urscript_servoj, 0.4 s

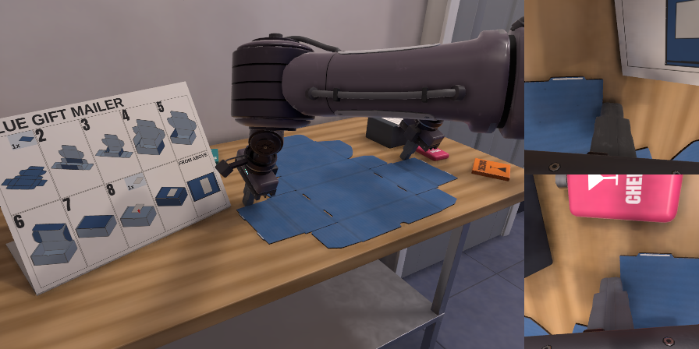R joints 89 35 -117 70 -45 -6 37, 664 -253 15, 39 0 -92, -92 -1 -39, 0. L joints 82 39 -105 71 -50 -12 31, 658 260 15, 39 0 -92, 92 1 39, 0. Torso joints 779. Base. Camera -60 627 498, 77 -43 -46, -49 -87 1
servoj([1.5502, 0.6122, -2.0456, 1.2214, -0.7829, -0.0985, 0.6469]) # right
rq_move(255) # right
servoj([1.4344, 0.6805, -1.8286, 1.2338, -0.8673, -0.2058, 0.5427]) # left
rq_move(255) # left
set_torso([0.779])
set_base([0.000, 0.000, 0.0000])

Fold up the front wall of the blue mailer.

servoj([1.5765, 0.7208, -2.0737, 1.4373, -0.7824, -0.1885, 0.7067]) # right
rq_move(254) # right
servoj([1.4388, 0.8001, -1.8498, 1.4514, -0.8697, -0.2835, 0.6074]) # left
set_torso([0.781])
set_base([0.000, 0.000, -0.0001])
